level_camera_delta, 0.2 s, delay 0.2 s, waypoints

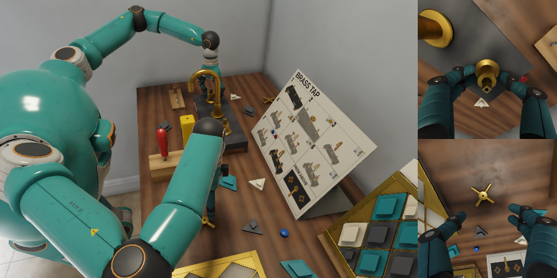R -9 595 437, 0 100 0, -4 0 100, 75, tips 0 -47 145, 12 45 146, -12 46 146. L -2 601 989, 0 100 0, -78 0 63, 42, tips 0 30 146, 12 -29 146, -12 -29 146. Base. Camera 692, -1 65 76, 100 2 0

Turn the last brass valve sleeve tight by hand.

R500501500500501500501t500500500i500500500m500500500 L500500500500502500490t500495500i500504500m500504500 B500500500
